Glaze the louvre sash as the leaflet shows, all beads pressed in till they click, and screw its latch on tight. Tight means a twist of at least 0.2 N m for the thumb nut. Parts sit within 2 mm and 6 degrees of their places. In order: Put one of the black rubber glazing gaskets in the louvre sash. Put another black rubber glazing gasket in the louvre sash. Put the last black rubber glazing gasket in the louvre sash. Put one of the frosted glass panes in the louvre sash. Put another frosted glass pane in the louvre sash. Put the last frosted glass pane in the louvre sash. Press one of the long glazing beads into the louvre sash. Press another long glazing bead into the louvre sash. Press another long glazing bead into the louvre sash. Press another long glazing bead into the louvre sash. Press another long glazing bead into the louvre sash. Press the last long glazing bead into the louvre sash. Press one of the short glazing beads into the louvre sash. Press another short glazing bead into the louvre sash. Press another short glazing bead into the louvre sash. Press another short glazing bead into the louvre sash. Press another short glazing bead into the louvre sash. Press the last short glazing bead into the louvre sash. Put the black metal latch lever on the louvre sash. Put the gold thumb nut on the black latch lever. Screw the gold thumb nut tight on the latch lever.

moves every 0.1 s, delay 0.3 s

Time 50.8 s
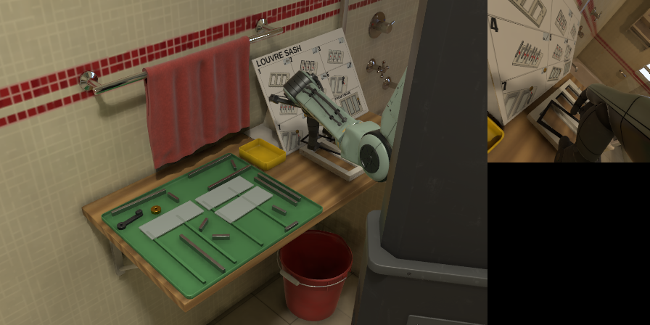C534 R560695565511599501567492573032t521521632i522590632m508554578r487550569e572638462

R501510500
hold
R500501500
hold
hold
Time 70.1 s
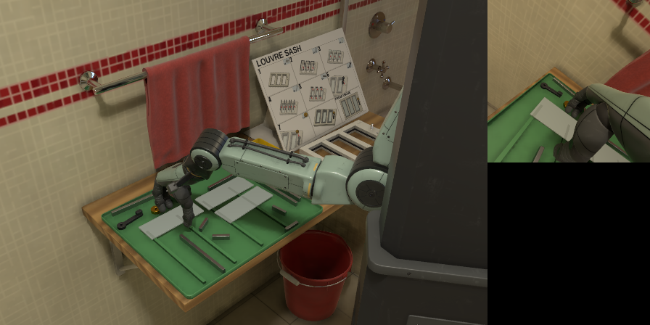C534 R459702494499600500432499573069t519512648i531600650m509600650r487548580e562640441

R494505502t500502500i500499500m500499500
R488509503t500506500i500497500m500497500r500500498
R488510502t500501500i500499500m500499500r500500501
R493510501m500499500r500500501
R497509501t500498500
R500508501
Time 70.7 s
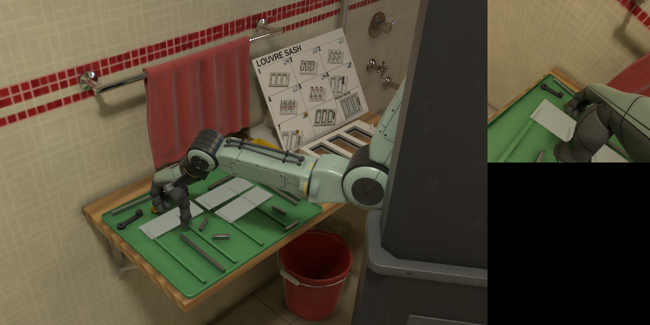C534 R456704495499600500432500573065t519514649i531599650m508599650r487548579e559639442

hold
hold
Rt500502500i500498500m500499500
Rt500505500i500495500m500495500
hold
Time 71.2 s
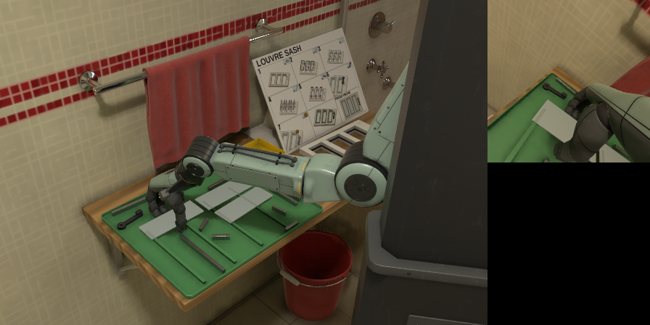C534 R454708495499600500432499573065t519514648i531598650m508597650r487548580e557639443

Rt500505500i500495500m500495500
R501501500t500505500i500495500m500502500
Ri500495500
Rt500501500i500499500m500499500
R501500500t500505500i500498500m500496500r500500498
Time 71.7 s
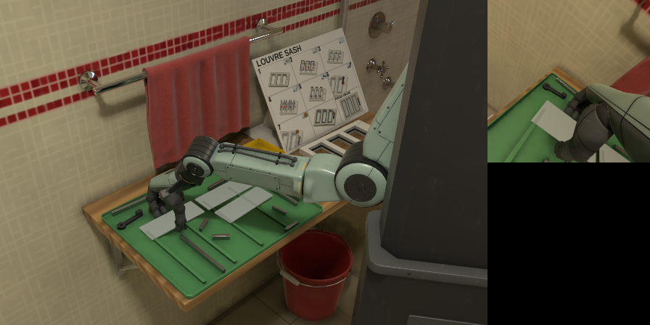C534 R454708495499600500432500573059t519516649i531594650m508593650r487548580e557639443

Rt501509499i500496499m500494499r500500496
R500499500
R500497500t500509499i499495499m500495499r500500496
R500493500r500500497
R501489500r500500497
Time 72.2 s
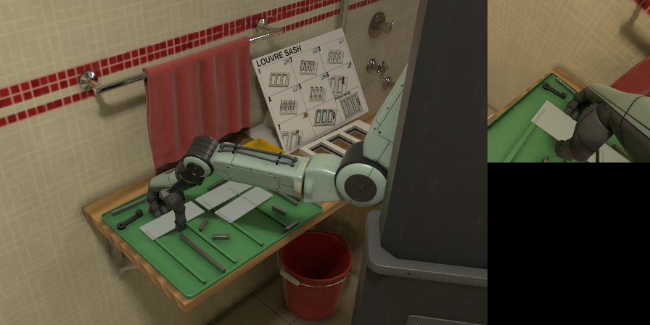C534 R454707495499600500432500574055t519518649i531592650m509592650r487548578e557639443

R502481502500501500500t501509499r500501497
R507475506500503499500
R520480515501507499500i500495500r500501497
R534490523501511500500
R542496528501513500500t500509499r500501497
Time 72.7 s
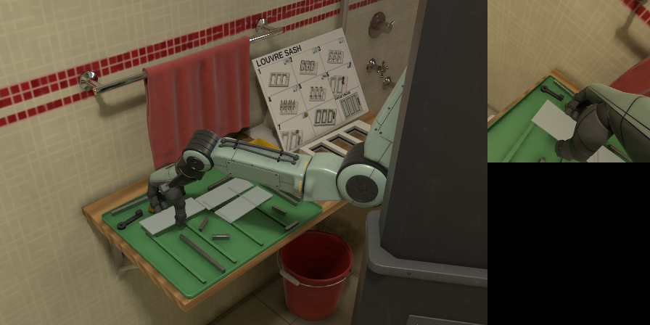C534 R455702496499600500433500574055t519518649i530592650m509592649r487549572e558639443

R543498530501514499500
R542499530501514499500
R541499529501514499500r500501499
R541498529502514499500
R542498530502513498500
